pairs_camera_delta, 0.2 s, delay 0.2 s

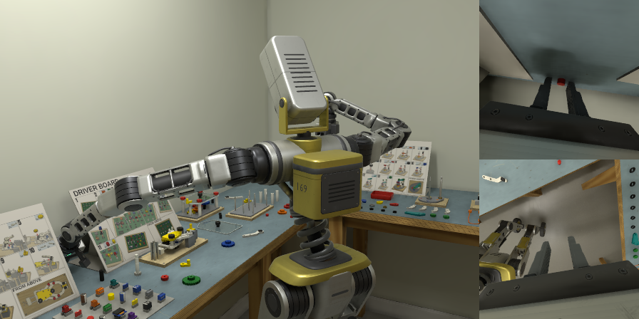R 348 -29 1754, 2 98 19, 62 -16 77, 33. L -612 357 1476, -49 66 57, -65 16 -74, 28. Base. Camera 629, -2 -98 -19

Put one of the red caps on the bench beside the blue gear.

L: position x=+0 y=+1 z=+0 grip=-28 | base forward=+0 left=+0 turn_left=+0.0
